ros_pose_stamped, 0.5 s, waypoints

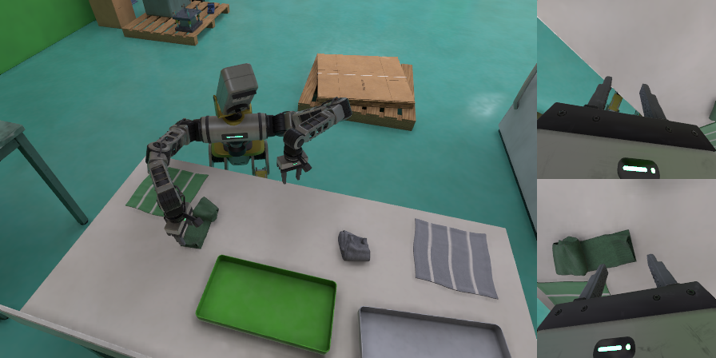R 574 -186 893, -8 3 -100, 95 -29 -9, 69. L 370 220 912, 0 0 -100, 27 -96 0, 50. Base. Camera 1194 56 1822, -67 6 -74, 9 100 0
right_pose: {position: {x: 0.5744, y: -0.1856, z: 0.8930}, orientation: {x: -0.804, y: -0.593, z: 0.024, w: 0.038}}
right_gripper: {position: 0.0695}
left_pose: {position: {x: 0.3698, y: 0.2201, z: 0.9121}, orientation: {x: -0.990, y: -0.138, z: 0.000, w: 0.000}}
left_gripper: {position: 0.0497}
base: {forward: 0.0000, left: 0.0000, turn_left: 0.000}

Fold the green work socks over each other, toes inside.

right_pose: {position: {x: 0.5843, y: -0.1869, z: 0.8153}, orientation: {x: -0.797, y: -0.603, z: 0.022, w: 0.032}}
left_pose: {position: {x: 0.3697, y: 0.2200, z: 0.9121}, orientation: {x: -0.990, y: -0.138, z: 0.000, w: 0.000}}
base: {forward: -0.0001, left: 0.0000, turn_left: 0.000}
